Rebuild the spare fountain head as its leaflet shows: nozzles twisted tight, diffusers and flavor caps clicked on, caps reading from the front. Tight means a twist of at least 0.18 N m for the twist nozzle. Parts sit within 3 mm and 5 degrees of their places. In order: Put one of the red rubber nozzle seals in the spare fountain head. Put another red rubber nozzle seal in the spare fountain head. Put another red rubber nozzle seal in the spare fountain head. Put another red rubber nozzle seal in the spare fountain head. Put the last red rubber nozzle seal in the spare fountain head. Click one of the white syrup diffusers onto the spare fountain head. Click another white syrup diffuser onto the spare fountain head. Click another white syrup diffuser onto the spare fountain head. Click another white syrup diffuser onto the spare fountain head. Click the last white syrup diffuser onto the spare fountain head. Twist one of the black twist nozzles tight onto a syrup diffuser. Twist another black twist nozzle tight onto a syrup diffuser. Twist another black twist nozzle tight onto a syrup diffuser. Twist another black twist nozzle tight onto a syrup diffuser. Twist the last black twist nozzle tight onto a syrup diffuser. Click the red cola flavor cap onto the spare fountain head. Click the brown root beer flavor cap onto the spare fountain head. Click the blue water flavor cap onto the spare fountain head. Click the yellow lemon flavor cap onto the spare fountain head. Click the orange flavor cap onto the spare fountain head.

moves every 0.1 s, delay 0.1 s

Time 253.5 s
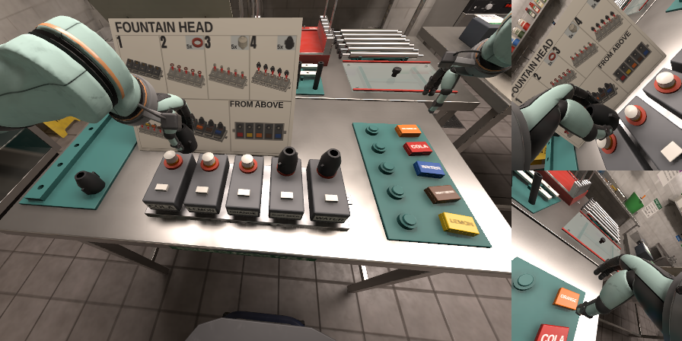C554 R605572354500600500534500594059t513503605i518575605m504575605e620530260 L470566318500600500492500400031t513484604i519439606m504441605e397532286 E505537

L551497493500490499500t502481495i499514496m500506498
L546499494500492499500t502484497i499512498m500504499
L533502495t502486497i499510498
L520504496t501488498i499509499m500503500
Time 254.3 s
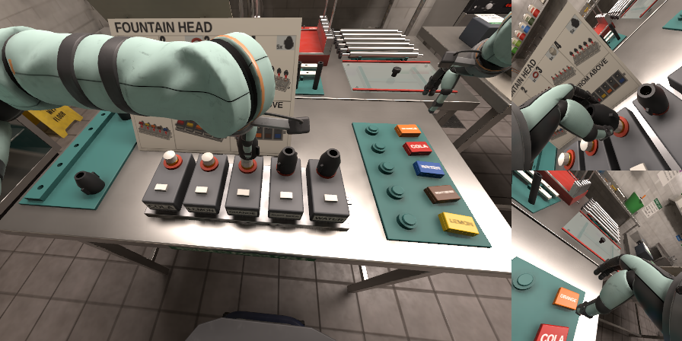C554 R604572354500600500534500594059t513503605i518575605m504575605e620530260 L495569316500600500506500400032t513485604i518439605m503440605e422525297 E505537

L499500499t501479495i499515496m500506498
Lt503471491i499519494m500509497
Lt503470491i499520494
Lt503471491
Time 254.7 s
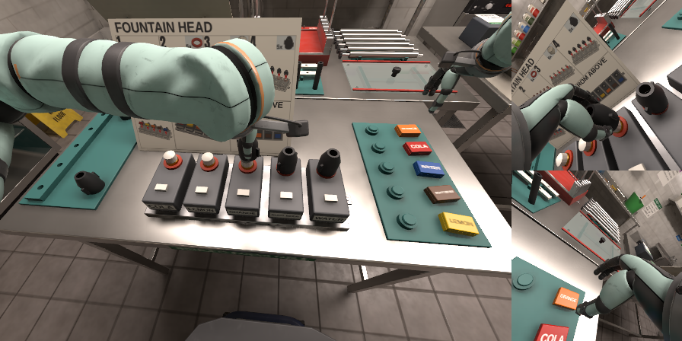C554 R604572354500600500534500594059t513503605i518575605m504575605e620530260 L495569316500600500506500400031t513484604i518439605m503441605e421525297 E505537

Lt503473492
Lt503476493i499517495m501507498
Lt502480495i499515496m501506498
L498498499t502484496i499512497m501504499
Lt502487497i498510498
L498499499t502488498i499509498m500503499
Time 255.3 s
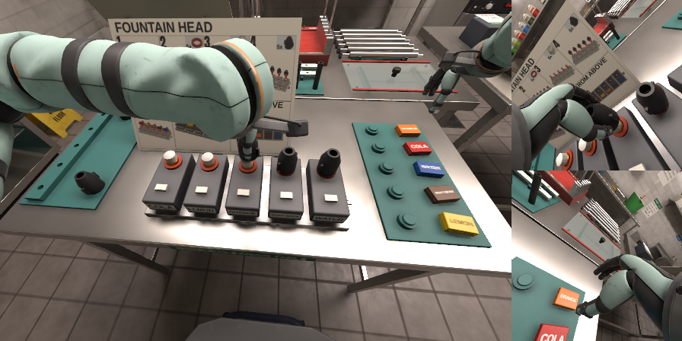C554 R604572354500600500534500594059t513503605i518575605m504575605e620530260 L495569316500600500506500400032t513484604i519439605m504441605e421525297 E505537

Lt502487498i499510498
Lt501480496i499514497m500505499
Lt501483496i499512497
L496499498t501482496
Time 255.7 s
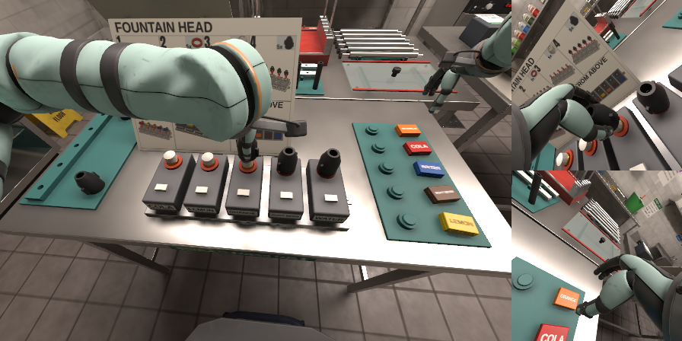C554 R604572354500600500534500594059t513503605i518575605m504575605e620530260 L494569316500600500506500400032t513484604i518439605m503441605e421526297 E505537

L495500498t501484497
Li499511498m500504499
L499502499t501485497
L499505499e500510502
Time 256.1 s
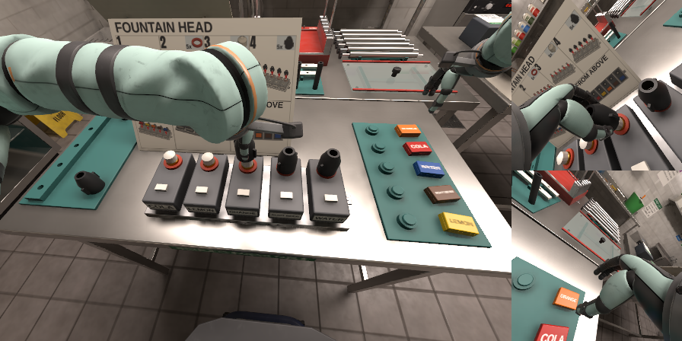C554 R605572354500600500534500594059t513503605i518575605m504575605e620530260 L493570316500600500506500400032t513485604i518439606m503441605e420526297 E505537

L499507499e500513503
L499507499t501486498i500510498
L499506498t501488498m501503499
L499505498i500509498
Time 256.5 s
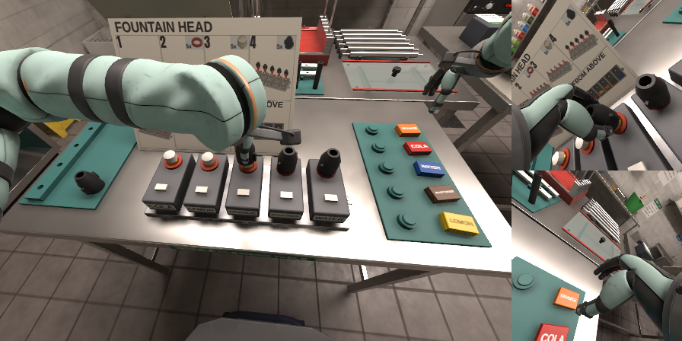C554 R604572354500600500534500594059t513503605i518575605m504575605e620530260 L493573315500600500506500400032t513485605i518439606m503441605e420529297 E505537

L499506499
L499505499
L499504499
L499504499
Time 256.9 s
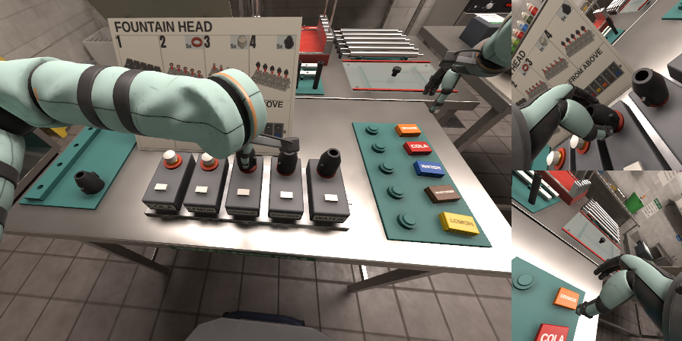C554 R604571354500600500534500594059t513503605i518575605m504575605e620530260 L493576315500600500506500400032t513485605i518439606m504441605e420531298 E505537

L499503499
Lt500486497i499510498
L498501499500505500500t501483496i499512497m500504499
L499501499500513500500t501479495i499514496m500506498
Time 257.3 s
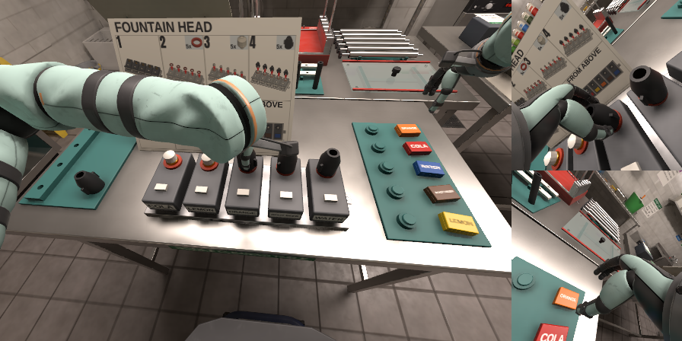C554 R604572354500600500534500594059t513503605i518575605m504575605e619530260 L493577316500600501505501400032t514485604i518439606m504441605e419533298 E505537

L499501500500523500500t501477494i499516496
L499501500499533500500t501476494i499517496
L499501500500538500500t501475493i499517495m500506498
L499501500500540500500e478537489
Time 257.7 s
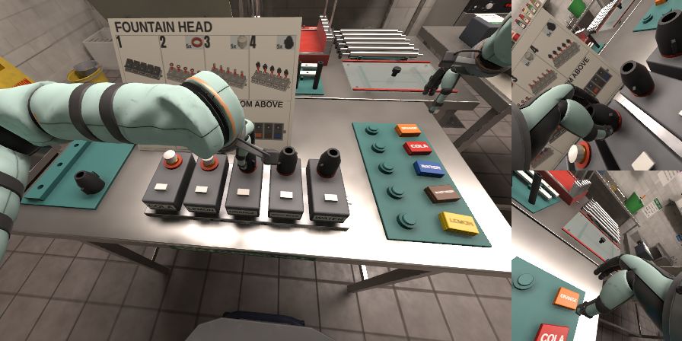C554 R604572354500600500534500594059t513503605i518575605m504575605e620530260 L494577316500600500466500406031t514484604i518440606m503441605e410545295 E505537

L499501500500540500500t501478494i499516496m500506499
L499501500500539499500t501480495i499515496m501505499
L499501500500539499500t501481495i499514496
L499501500500540500500t500483496i499513497m501504499e501521497
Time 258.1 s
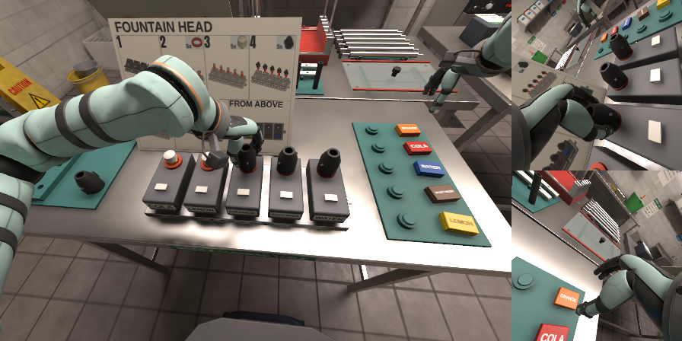C554 R604572354500600500534500594059t513503605i518575605m504575605e620530260 L494577316500600500419500441031t514484604i518439605m503441605e404555292 E505537

L500501500500540500500t500485497i499512497m500503499
L500501500500539500500t499486497
L500501499500539500500
L500501499500540500500t499483496i500513497m501504499
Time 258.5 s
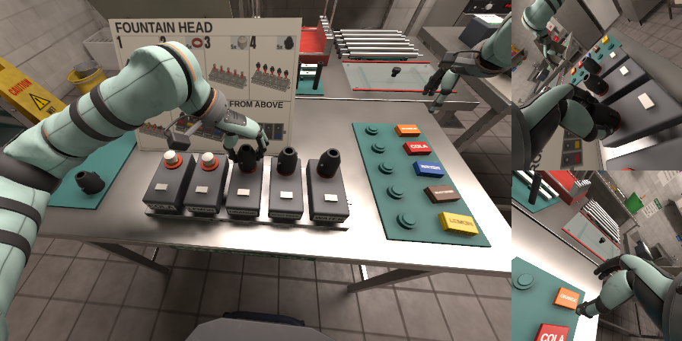C554 R605572354500600500534500594059t513503605i518575605m504575605e620530261 L494578316500600500400500497031t514484604i517439605m503441605e409560293 E505537

L500500500500536500500t500479495i500515496m501505499
L499500500500529500500t500476494i500517496m501507499
L499500499500519500500i499518495m500507498
L499500499500508500500
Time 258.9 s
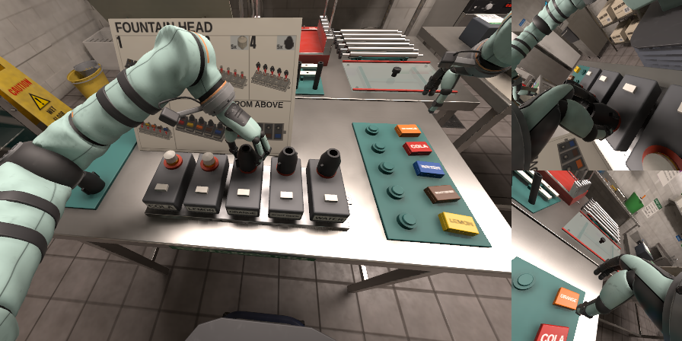C554 R604572354500600500534500594059t513503605i518575605m504575605e620530260 L494578316500600499410501544031t513483604i519439605m504441605e415559296 E505537

L499500500t501479495i499516496m500506498
Lt501482496i499514497m501505499
Lt500484497i499513497m501504499
Lt500492499i499507499m500502500
Lt500499500i500501500m499500500
L499499500t500501500i500499500m499499500
Lt500501500i500498500m500498500
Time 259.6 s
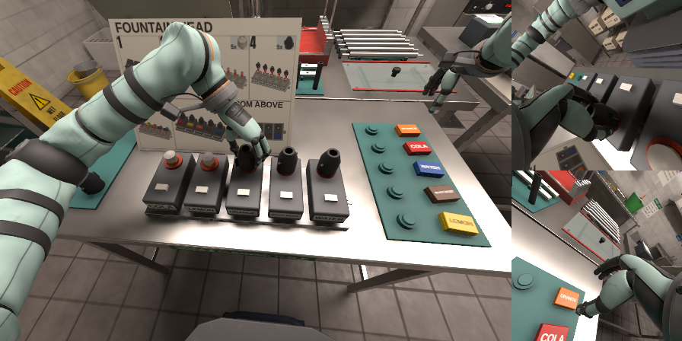C554 R605572354500600500534500594059t513503605i518575605m504575605e620530260 L494578316500600499412501547033t513485605i519438606m503441606e416559296 E505537

Lt500502500i500498500m500498500
Lt500503500i500498500m500497500
L499498498500496500500t500507500i500492500m500491500
L499498498500487500500t500512500i499488500m500486500e494506496
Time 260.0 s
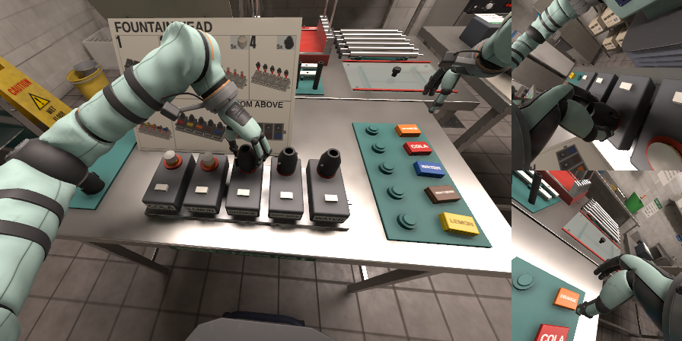C554 R604572354500600500534500594059t513503605i518575605m504575605e620530260 L494578316500600499411500547038t513487605i519435606m503438606e415559296 E505537

L498499498501476500500i499488500m501486500
L498499498501467500500
L498498498500463499500
L499499499500462499500
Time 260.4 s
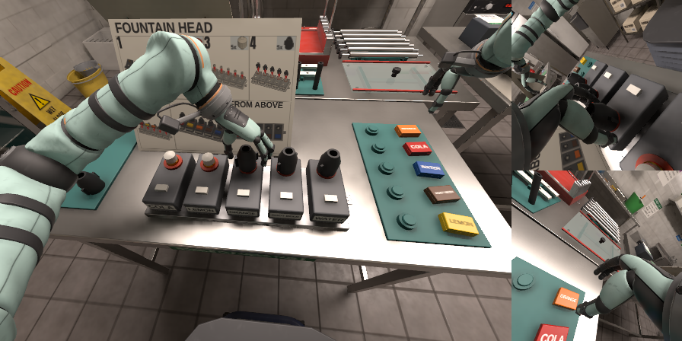C554 R605572354500600500534500594059t513503605i518575605m504575605e620530260 L494578315500600500400500508062t513498605i518423606m504423606e408560292 E505537

L499499499500461499500e489494495
L499498498500461499500
L500498498500462500500
L500498499500462500500
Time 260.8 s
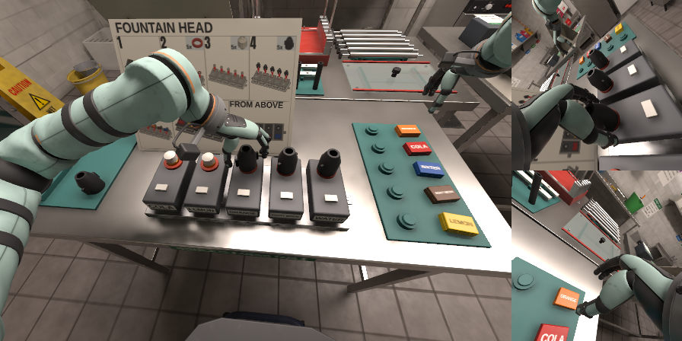C554 R605572354500600500534500594059t513503605i518575605m504575605e620530260 L494578315500600500413500450063t513499605i518422606m504423606e404554291 E505537

L500498499500461499500
L499499499500460499500
L499498499500461500500
L500498498499461500500
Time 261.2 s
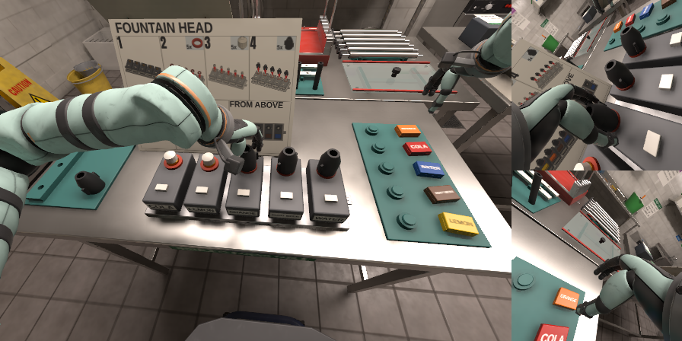C554 R605572354500600500534500594059t513503605i518575605m504575605e620530260 L494578316500600500456500410063t513499605i518422606m504423606e410543295 E505537

L500498498500464500500
L500498499500472500500
L499498499500482500500e517487504
L499498499500492500500
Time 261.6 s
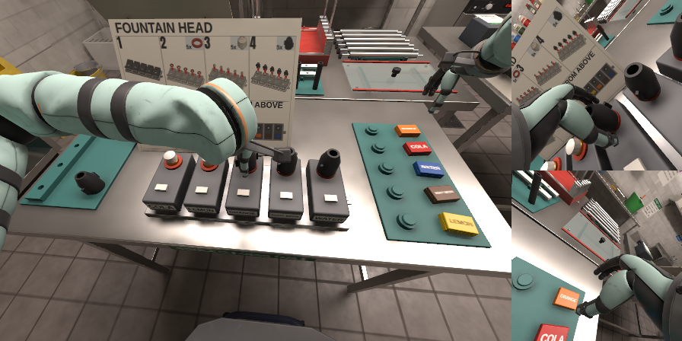C554 R604572354500600500534500594059t513503605i518575605m504575605e619530260 L494578315501600501502500400063t513499605i518422606m504423606e420532298 E505537

hold
hold
L499499498
hold
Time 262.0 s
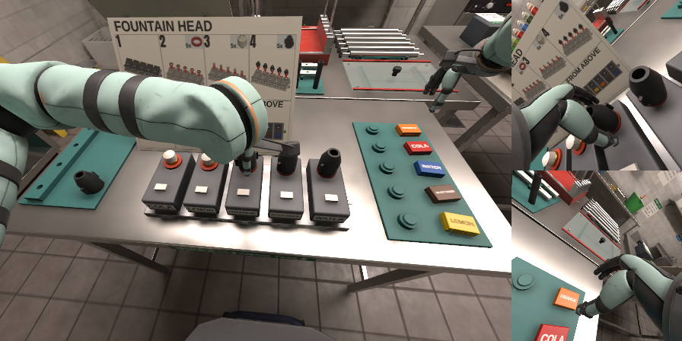C554 R604571354500600500534500594059t513503605i518575605m504575605e620530260 L494577315501600501506501400063t513499605i518422606m504423606e420531298 E505537

hold
L500499498
hold
hold
